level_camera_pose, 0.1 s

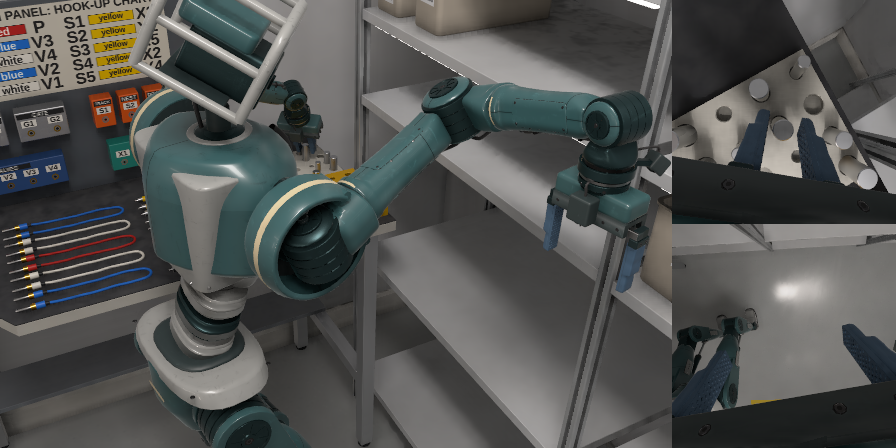R 336 570 796, 0 100 0, 59 0 -81, 110. L -90 885 1774, 12 91 41, 96 0 -28, 29. Base. Camera 936, 0 54 84, 100 1 0
R584643449500600500559500419110 L477721694512591541596500472029 B500500500

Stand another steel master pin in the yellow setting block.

L477721694512591541596500472000
